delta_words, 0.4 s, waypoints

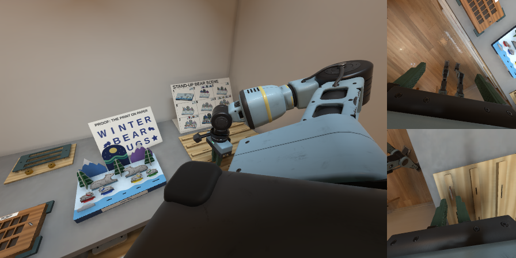R 95 456 436, 0 100 -1, -41 1 91, 20. L -429 210 -13, 0 100 0, 45 0 89, 110. Base. Head -63 34. Camera 541, 0 56 83, 100 0 0

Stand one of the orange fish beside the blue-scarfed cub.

R right 1 down 48 away 1 cw 1 L right 0 B500500500
